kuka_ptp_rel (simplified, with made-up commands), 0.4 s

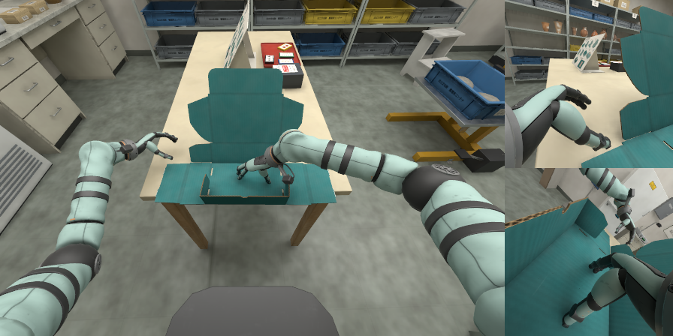R joints 66 37 -68 85 98 -53 -13, 504 -7 792, 2 3 -100, 18 98 3, 81, tips 13 -11 103, 18 89 104, 3 90 105. L joints 33 27 12 70 96 -73 17, 607 282 834, 8 -78 -62, -99 -2 -11, 65, tips 12 0 105, 18 -78 106, 3 -78 105. Torso joints 220. Base. Head 0 45. Camera 150 0 1334, 59 0 -80, 0 -100 0

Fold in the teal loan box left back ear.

R: PTP_REL {A1 0.01, A2 0.03, A3 -0.01, A4 0.08, A5 -0.06, A6 0.01, A7 0.08}
L: PTP_REL {A1 6.06, A2 -4.58, A3 2.03, A4 -12.94, A5 -1.42, A6 9.21, A7 0.46}
L: GRIP(42.6)
L: SET_thumb({thumb_x 1.1, thumb_y -19.1, thumb_z -1.0})
L: SET_index({index_x 0.0, index_y 12.0, index_z -0.2})
L: SET_middle({middle_x 0.0, middle_y 6.9, middle_z 0.2})
